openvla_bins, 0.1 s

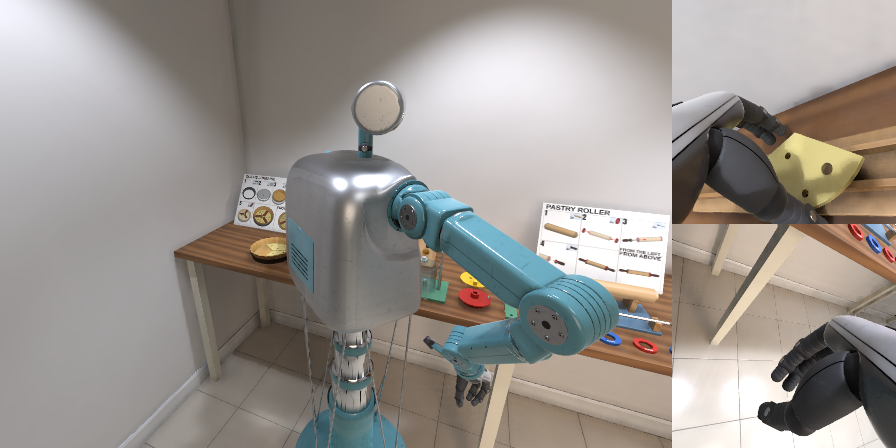R 327 441 829, -15 94 30, 88 -1 48, 24, tips 15 27 125, 21 67 126, 4 67 125. L 133 24 1745, 1 93 38, 9 38 -92, 92, tips 15 7 124, 21 -100 125, 4 -100 125. Base. Camera 1585, -1 -92 -38

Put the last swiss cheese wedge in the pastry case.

128 128 128 128 128 128 64 128 128 128 128 128 128 128 128 128 128 128 128 128 128 128 245 128 128 128 128 128 128 128 128 128 128 128 128
